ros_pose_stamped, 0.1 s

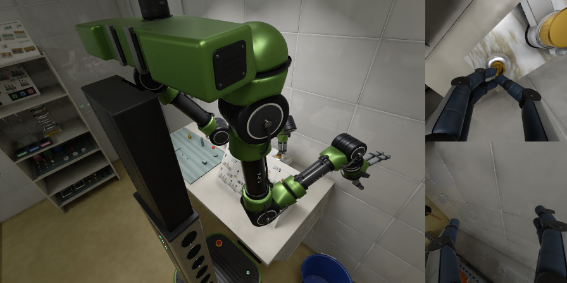R 539 -437 294, 78 -37 -50, 51 -9 86, 126, tips 0 -75 146, 12 74 147, -12 74 147. L 599 -18 122, -4 -3 -100, 72 69 -5, 0, tips 0 7 145, 12 -8 147, -12 -3 146. Base. Camera -224 -472 939, 48 63 -61, 73 -67 -12
right_pose: {position: {x: 0.5390, y: -0.4367, z: 0.2939}, orientation: {x: 0.699, y: 0.513, z: 0.237, w: 0.438}}
right_gripper: {position: 0.1261}
right_thumb: {thumb_x: 0.0000, thumb_y: -0.0749, thumb_z: 0.1456}
right_index: {index_x: 0.0115, index_y: 0.0737, index_z: 0.1467}
right_middle: {middle_x: -0.0115, middle_y: 0.0737, middle_z: 0.1467}
left_pose: {position: {x: 0.5991, y: -0.0181, z: 0.1219}, orientation: {x: -0.394, y: -0.919, z: 0.023, w: 0.012}}
left_gripper: {position: 0.0000}
left_thumb: {thumb_x: 0.0000, thumb_y: 0.0069, thumb_z: 0.1453}
left_index: {index_x: 0.0115, index_y: -0.0079, index_z: 0.1469}
left_middle: {middle_x: -0.0115, middle_y: -0.0033, middle_z: 0.1460}
base: {forward: 0.0000, left: 0.0000, turn_left: 0.000}

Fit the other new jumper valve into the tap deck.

right_pose: {position: {x: 0.5392, y: -0.4366, z: 0.2938}, orientation: {x: 0.699, y: 0.513, z: 0.237, w: 0.438}}
right_thumb: {thumb_x: 0.0000, thumb_y: -0.0748, thumb_z: 0.1456}
right_index: {index_x: 0.0115, index_y: 0.0736, index_z: 0.1468}
right_middle: {middle_x: -0.0115, middle_y: 0.0736, middle_z: 0.1468}
left_pose: {position: {x: 0.5995, y: -0.0182, z: 0.1119}, orientation: {x: -0.395, y: -0.919, z: 0.023, w: 0.011}}
left_thumb: {thumb_x: 0.0000, thumb_y: 0.0036, thumb_z: 0.1441}
left_index: {index_x: 0.0115, index_y: -0.0032, index_z: 0.1450}
left_middle: {middle_x: -0.0115, middle_y: -0.0019, middle_z: 0.1455}
